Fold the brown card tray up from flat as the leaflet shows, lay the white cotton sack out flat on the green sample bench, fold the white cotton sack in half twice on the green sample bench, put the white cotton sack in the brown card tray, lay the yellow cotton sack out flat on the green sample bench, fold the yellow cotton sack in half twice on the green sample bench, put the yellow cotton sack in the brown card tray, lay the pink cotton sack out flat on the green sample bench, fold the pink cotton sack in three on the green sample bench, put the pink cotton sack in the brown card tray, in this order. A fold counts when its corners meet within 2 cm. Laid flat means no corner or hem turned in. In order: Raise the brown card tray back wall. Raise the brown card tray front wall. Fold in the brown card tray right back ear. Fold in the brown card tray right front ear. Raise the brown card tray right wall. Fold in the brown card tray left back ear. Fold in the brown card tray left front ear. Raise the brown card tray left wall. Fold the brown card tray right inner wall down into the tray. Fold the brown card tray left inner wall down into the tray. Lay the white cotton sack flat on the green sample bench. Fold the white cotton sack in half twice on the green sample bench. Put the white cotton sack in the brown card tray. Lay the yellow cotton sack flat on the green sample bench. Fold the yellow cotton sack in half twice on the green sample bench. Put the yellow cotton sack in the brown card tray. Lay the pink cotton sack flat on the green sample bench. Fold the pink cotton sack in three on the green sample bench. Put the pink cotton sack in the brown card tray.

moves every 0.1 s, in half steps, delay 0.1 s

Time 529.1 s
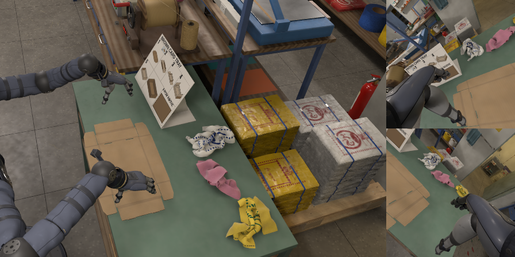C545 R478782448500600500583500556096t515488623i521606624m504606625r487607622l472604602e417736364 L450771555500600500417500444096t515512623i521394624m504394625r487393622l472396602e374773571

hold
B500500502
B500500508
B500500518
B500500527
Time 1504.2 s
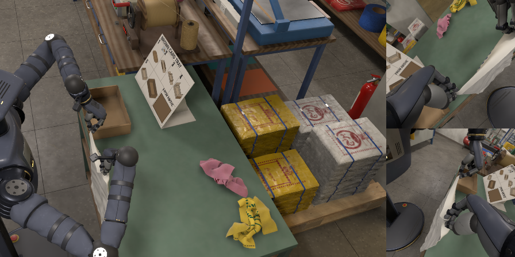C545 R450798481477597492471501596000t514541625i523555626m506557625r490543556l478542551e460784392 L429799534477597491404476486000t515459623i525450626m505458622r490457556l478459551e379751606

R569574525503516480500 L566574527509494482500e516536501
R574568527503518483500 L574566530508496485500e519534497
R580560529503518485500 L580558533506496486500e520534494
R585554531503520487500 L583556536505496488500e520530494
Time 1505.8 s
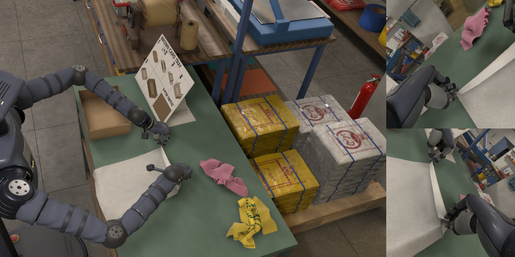C545 R522843509509600504534493594000t513541625i523555626m506557625r490543556l478542551e464800418 L502843561509600503404509475000t515459623i525450626m505458622r490457556l478459551e404777592

R571530524503518489500 L570532532506500490500
R551526517503512489500 L548526523504500491500
R528514506 L523514515503498492500
L506506508
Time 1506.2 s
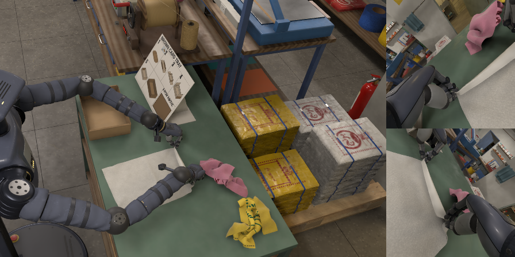C545 R536849514515599506544488589000t513541625i523554626m506558625r490543556l478542551e464801431 L516849566515599505404516475000t515459623i525450626m505458622r490457556l478459551e411784583

L500500504504500498500
L500500504
hold
hold
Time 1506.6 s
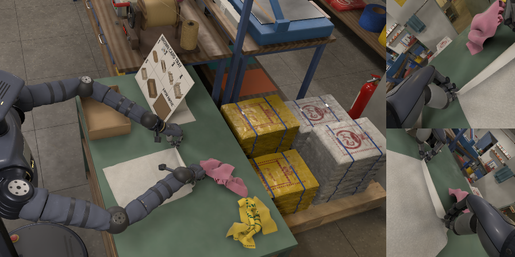C545 R536849514516599506544487589000t513541625i523554626m506558625r490543556l478542551e464801432 L516849566516599506405517475000t515459623i525450626m505458622r490457556l478459551e411784583

L502500504t502482492m500503498e501494497
L505500504500500500500t501491496i497505498m501495501r500501502l500500501e506494495
L510500506t500508500i499489500m501484502r500501504l500501503
L511502508t500520501i499479500m501474503r500502508l501502507
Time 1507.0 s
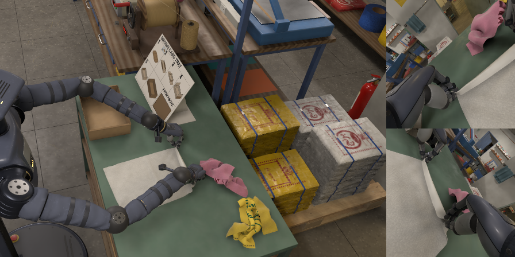C545 R536849514516598506544487589000t513541625i523554626m506558625r490543556l478542551e464801432 L517849566516599505405517475000t516459623i525448626m506455622r490458557l478459552e412784582

L512500505t499524502i499480500m501476503
L513500503t499516501i499484499m500482501
L513500503t500506500i499494499m500491500r500500502l500500502
L512500505m500496500r500500502
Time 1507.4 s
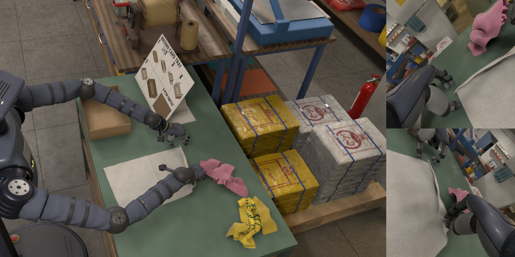C545 R537849513516598506544487589000t513541625i523554626m506557625r490543556l478542551e464801432 L520849568516599506405517475039t515481624i524426625m507428625r490459564l479461558e413784580

L518498509500500496500m500499501
L525496514501500493500
L527492518500500491500
L524484517500500491500
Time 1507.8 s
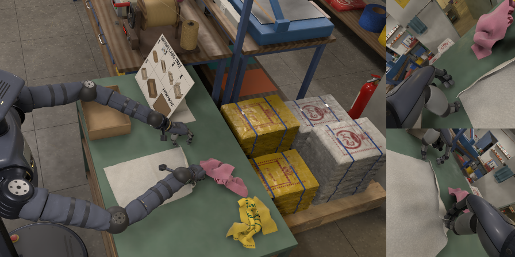C545 R537849513516598506544487589000t513541625i523554626m506557625r490543556l478542551e464801432 L524849570519598506405520475041t515481624i523426625m507425625r490460566l478461559e415785577

L511464508502502495500
L495444494500504500500
L469442471498508505500e485456537
L448454450497512513500
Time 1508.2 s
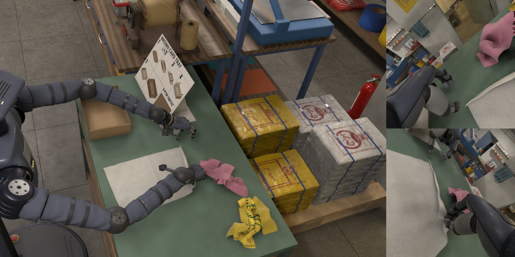C545 R537849514516599506544487589000t513541625i523554626m506557625r490543556l478542551e464801432 L525840570522597505405522477041t515481624i523426625m506425626r490459566l478461559e415783578

L435462439497516517500
L432466433498518519500
L431466432497520520500
L432468433497520520500e487466518
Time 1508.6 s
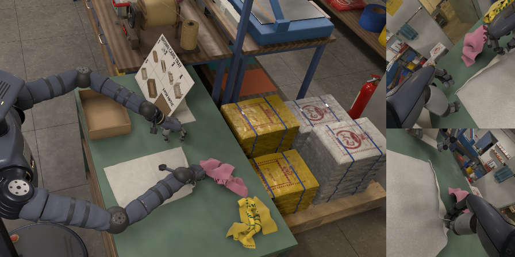C545 R537849514516599506544487589000t513541625i523554626m506557625r490543556l478542551e464801432 L511832557511599502401511488041t515481624i523426625m506425625r490459566l478461559e410774586

L443474446497514517500e490472512
Re500496500 L459482460497510513500e496480505
L478492480
L493498495499502503500
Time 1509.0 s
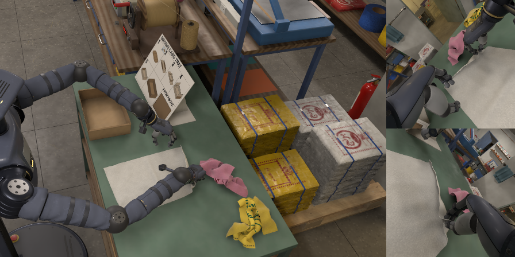C545 R536849513516598506544487589000t513541625i523554626m506557625r490543556l478542551e464800432 L500827546501600500400501498041t515481624i523426625m506425625r490459566l478461559e407769589

L499500498
hold
hold
hold
hold
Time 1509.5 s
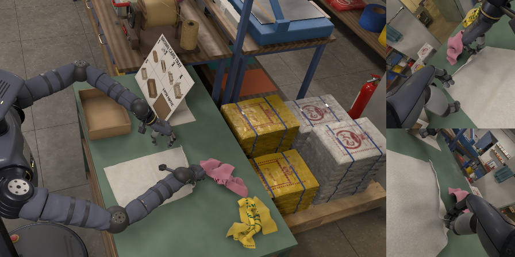C545 R536849514516598506544487589000t513541625i523554626m506557625r490543556l478542551e464800432 L500827546500600500400500498041t515481624i523426625m506425625r490459566l478461559e407768589

hold
hold
L494504480500506500500t500496500i500504500m500505499
L487512457498512501500m500505499
L478518430496518502500t500496500i500504500m500505500
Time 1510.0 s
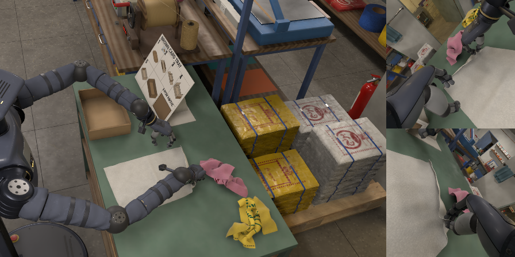C545 R537849514516598506544487589000t513541625i523554626m506557625r490543556l478542551e464800432 L499827545500600500400500500039t515481624i523426625m506426625r490459566l478461559e407769589

L472522413496524502500t500497500i500504500m500504500
L470526405496526500500t500497500i500504500m500504500
L470526405496526500500t499497500i500504500m500505500e519514477
L470526405496526500500t499497500i500504500m500504500e520512474
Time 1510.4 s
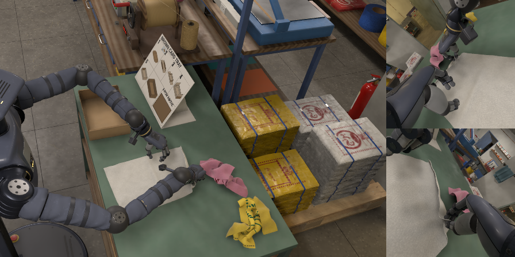C545 R537849513516598506544487589000t513541625i523554626m506557625r490543556l478542551e464800432 L494831530499600498401499514030t516476624i523431625m506432625r490459566l478461559e410772586

L470526405496526500500t500497500i500504500m500504500e521518471
L472528409496524502500t500496500i500504500m500504500e522516469
L477528415496520502500t500496500i500504500m500504500
L482530426498514501500t500496500i500504500m500504500
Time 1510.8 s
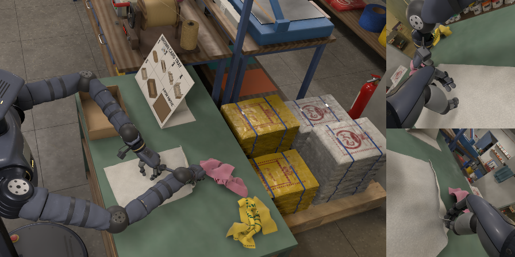C545 R536849514516598506544487589000t513541625i523554626m506557625r490543556l478542551e464801432 L487838507498600495406500535020t515472624i523437625m506438625r490459566l478461559e415775579

L490532440t500496500i500504500m500505500
L493532452t500496500i500504500m500504500
L495532460497500499500t500496500i500504500m500505500
L498530474t500496500i500504500m500505500
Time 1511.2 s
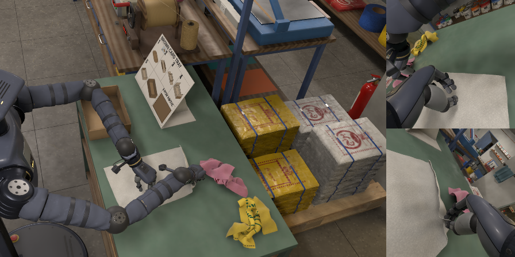C545 R537849513516598506544487589000t513541625i523554626m506557625r490543556l478542551e464801432 L484845493497600494409500541010t515467624i523442625m506443625r490459566l478461559e419780571

L499526489500500500500t500496500i500505500m500505500
L500520500t500496500i500505500
L498514501t500496500
L498508501t500496500
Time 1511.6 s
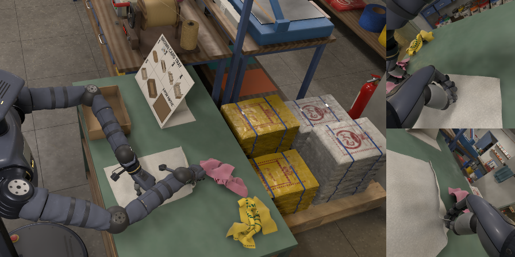C545 R537849513516598506544487589000t513541625i523554626m506557625r490543556l478542551e464801432 L484850489497600494409500541000t515463624i523447626m506449625r490459566l478461559e420784568

Lt500496500i500505499m500504500
Lt500496500
L501504502t500495500
Lt500494500
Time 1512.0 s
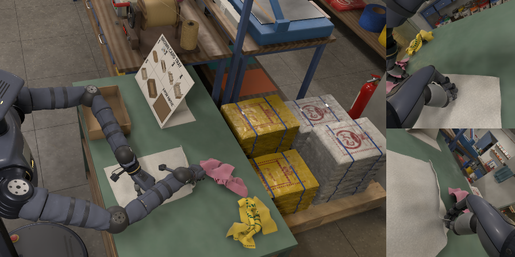C545 R536849513516598506544487589000t513541625i523554626m506557625r490543556l478542551e464801432 L484851489497600493409500541000t515460625i524451625m507452625r490459566l478461559e420785569

Lt500493499
R502500499 Lt501484494i497508497m499507497r500500499
R504500495501500502500 L496506500500502500500t503466484i494516493m497515491r500500497l500500498
R508500489500500504500 L492506497500504500500t506453472i491523488m496522485l501500497
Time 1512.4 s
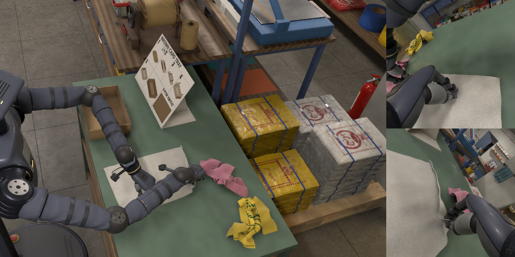C545 R536849513516598506544487589000t513541625i523554626m506557625r490543556l478542551e464801432 L484851489497600493409500541000t516458626i524451625m507452626r490459566l478461559e420785568

R509500482499500507500 L487504496500504500500r500500497
R511500477499500507500 L484502495500506500500i491521489m497518487r500500497l501499498
R511500474500500509500 L484502495500508500500r500500497l501500498e498494505
R511500474500500509500 L484502495501508502500r500500497l500500498e498492505
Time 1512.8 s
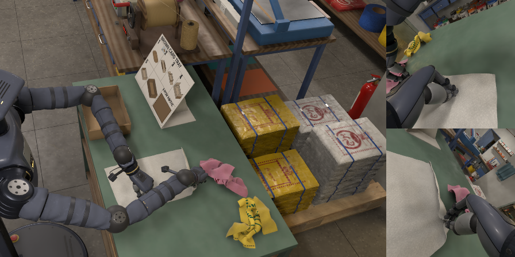C545 R538849510512599506545490589000t513541625i523554626m506557625r490543556l478542551e465800432 L482851488497600493410501544000t515455625i524453625m506455624r490460562l479460556e419785569

R510500475500500509500 L481502494501506502500r500500497l500500498e499496503
R510500475499500507500 L483502493500506500500l500500498
R508500480501500506500 L487502496500506500500r500499497l500499498
R505500488500500504500 L489502497l500499498
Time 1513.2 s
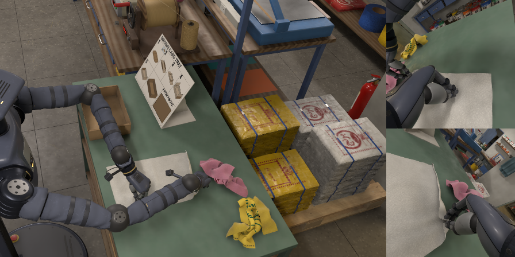C545 R540849504505600506545492589000t513541625i523554626m506557625r490543556l478542551e465798432 L478851487497600494413500549000t515454625i524453625m506455624r490460559l479460553e419784570

R502500495
R502500499 L497502499r499499499l500499499
hold
Lr500498499
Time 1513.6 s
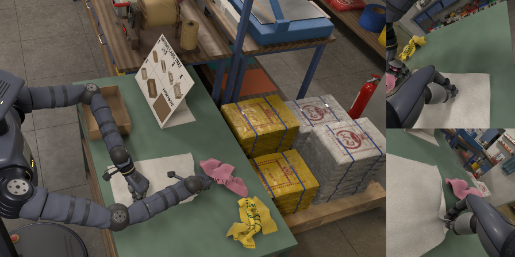C545 R541849502503600506545493589000t513541625i523554626m506557625r490543556l478542551e465798433 L477851487497600494413500550000t515454625i524453624m506455624r490459557l478459551e419784570

hold
hold
R496500497 L495502498
R493500495 L491502496
R487500493 L486502494
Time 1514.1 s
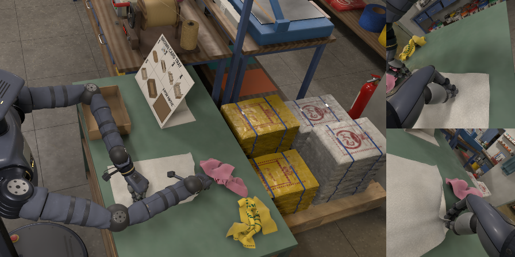C545 R540849502503600506545493589000t513541625i523554626m506557625r490543556l478542551e465798432 L476851486497600494413500550000t515454624i524453625m506455624r490457556l478458551e419784571

R484500490 L480502492
R482500491 L478502493
R482500491 L478502493
R486500494 L483502493
